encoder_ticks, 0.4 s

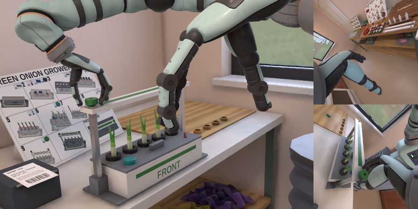R joints 87 62 -98 55 -117 145 -41, 463 -411 235, 1 1 -100, -99 15 -1, 35, tips 13 16 104, 20 63 106, 5 62 105. L joints 71 48 -43 119 103 -131 119, 457 115 334, 0 0 -100, -100 0 0, 81, tips 13 10 103, 18 -89 104, 3 -90 105. Torso joints 359. Base. Camera 628 387 421, -37 -90 -25, -92 39 -5
3038,2751,936,2675,721,3702,1576,35,13,16,104,20,63,106,5,62,105,2859,2593,1558,3406,3225,554,3402,81,13,10,103,18,-89,104,3,-90,105,359,0,0,2048

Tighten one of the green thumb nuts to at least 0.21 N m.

3130,2782,838,2913,600,3568,1317,34,13,15,104,20,63,106,5,63,105,2860,2593,1558,3406,3227,554,3403,81,13,10,103,18,-89,104,3,-90,105,358,0,0,2048
